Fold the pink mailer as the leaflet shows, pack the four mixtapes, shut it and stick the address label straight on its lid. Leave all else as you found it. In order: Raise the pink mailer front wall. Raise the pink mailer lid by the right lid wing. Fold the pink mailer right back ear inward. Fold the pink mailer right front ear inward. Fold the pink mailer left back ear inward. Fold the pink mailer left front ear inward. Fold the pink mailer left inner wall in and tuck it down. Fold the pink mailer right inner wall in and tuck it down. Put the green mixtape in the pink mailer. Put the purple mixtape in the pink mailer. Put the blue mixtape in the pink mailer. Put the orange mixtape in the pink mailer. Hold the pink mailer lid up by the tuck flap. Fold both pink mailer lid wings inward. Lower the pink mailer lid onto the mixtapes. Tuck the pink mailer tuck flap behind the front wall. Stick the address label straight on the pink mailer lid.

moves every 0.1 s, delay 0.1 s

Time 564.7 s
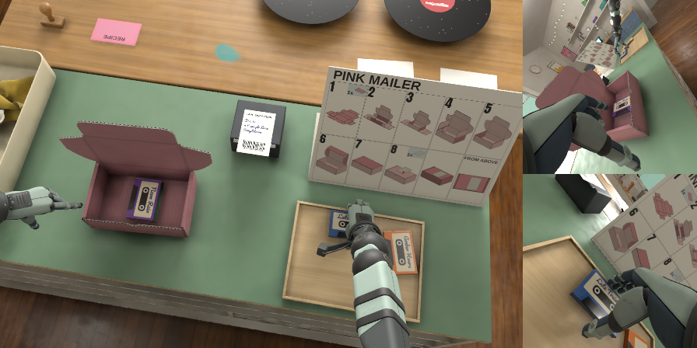C567 R556767327499600500516500599075t513496604i518583605m503583605r490583602e548680243 L399739326516598507410518461061t513511603i513411604m505463562r492467556e337672255

R498502491
R499504492m500499500
R499506494
R500506496
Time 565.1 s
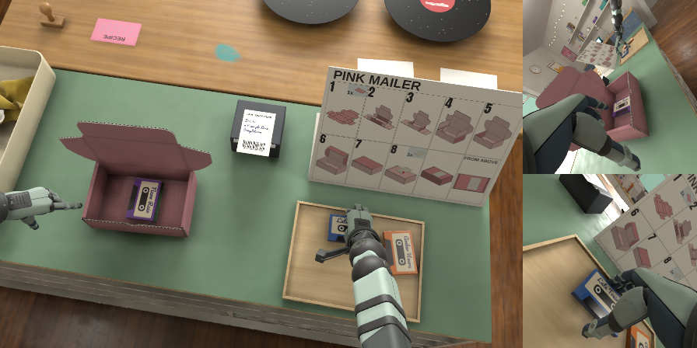C567 R555768324500600500516500599075t513496604i518584605m503584605r490583602e549680241 L399739326516598508410518461061t513511603i513411604m505463562r492467556e337672255

R500502499
R500500499
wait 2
Rt500504500i500497500m500496500r500496500
Rt500506500i500495500m500494500r500495500
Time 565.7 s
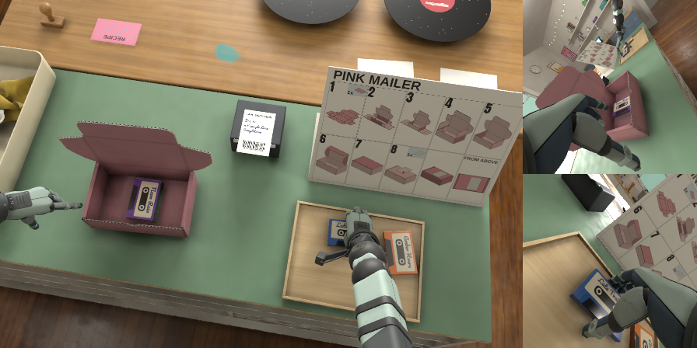C567 R555769324500600500516500599073t513497604i518582605m504583605r490583602e549680241 L399739326516598507410518461061t513511603i513411604m505463562r492467556e337672255

Rt500506500r500495500
Rt500506500i500496500m500494501r500495500
Rt500506500i500495500m500494501r500495500
Rt500502500r500495500
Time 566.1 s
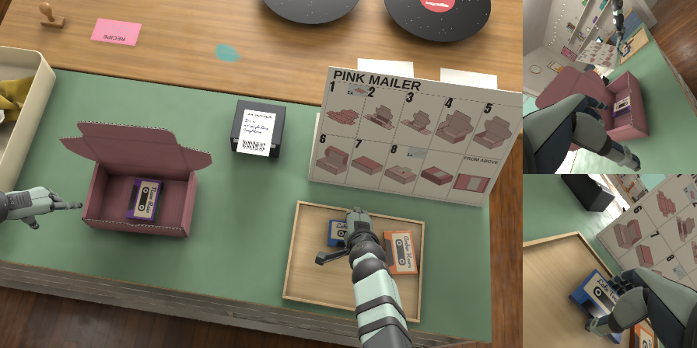C567 R555769324500600500516500599062t513503604i517577605m504578605r490577602e549680241 L399739326516598507410518461061t513511603i513411604m505463562r492467556e337672255

Rt499501500i500501500m500495500r499500500
Ri500501500m500495500r500501500
Ri500499500m499500500r500499500
Rt500511500i500494500m500498500
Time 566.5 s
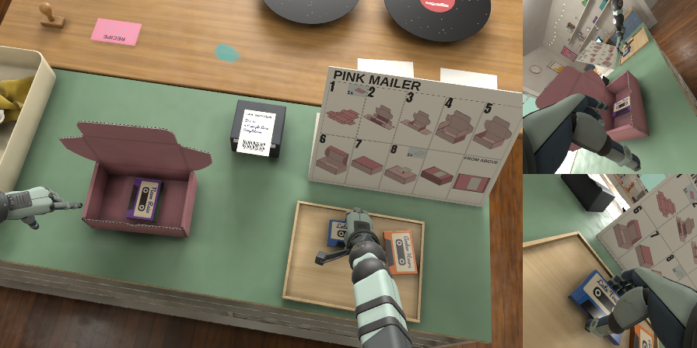C567 R555769324500600500516500599062t513502604i517577605m503576605r489577602e549680241 L399739326516598507410518461061t513511603i513411604m505463562r492467556e337672255

Rt501520499i500489500m500495499r500497500
R500497499t502526498i500486500m500492500r500496500
R499490498
R498482498500499500500t501525497i500485499m500491499
